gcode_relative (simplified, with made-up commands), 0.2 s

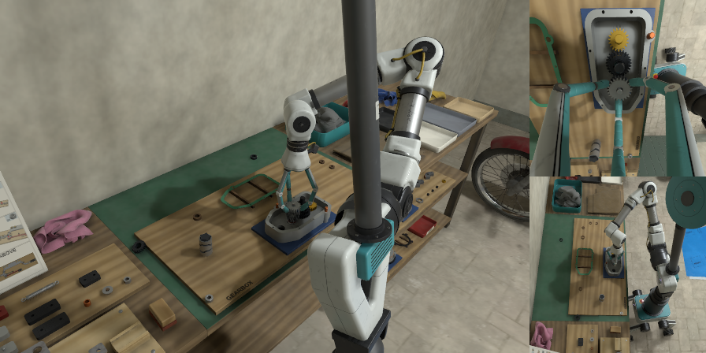R 365 -220 101, -1 1 -100, -77 63 2, 40, tips 0 -25 198, 26 15 199, -21 14 199. Base. Camera -138 632 872, 48 -67 -56, -80 -60 3

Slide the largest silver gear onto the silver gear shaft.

G91 G1 X0.0 Y-0.2 Z-1.5 A0.0 B0.0 C0.0 S25.8
